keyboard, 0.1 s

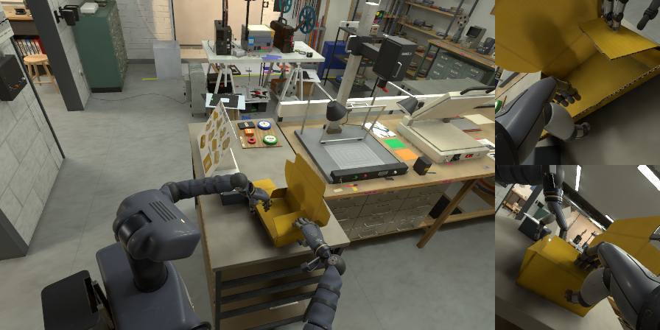R 277 920 702, -25 74 63, -28 -67 68, 50, tips 15 14 124, 21 79 126, 4 79 125, -12 80 122, -27 82 110. L 125 942 832, 0 100 0, -93 0 -38, 48, tips 15 -17 124, 21 -79 125, 4 -81 125, -12 -81 121, -28 -83 109. Base. Camera 1860, 5 63 77, 100 -8 0

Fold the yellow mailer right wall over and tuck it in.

R> x1 L> d2 f1 x11 thumb 0 -4 0 index 0 4 0 middle 0 5 0 ring 0 4 0 little 0 3 0
